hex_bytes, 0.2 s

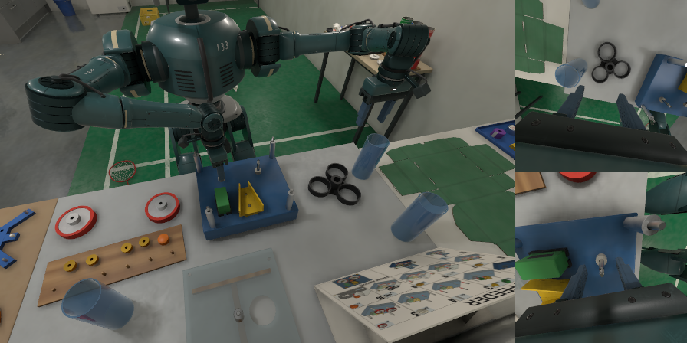R -123 578 505, 0 100 0, -38 0 93, 52. L 329 401 546, 0 100 0, -97 0 -26, 60. Base. Camera 693, 1 76 65, 100 -1 0

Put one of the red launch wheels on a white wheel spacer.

7F97F167E800800800863800800800800800800750800800800
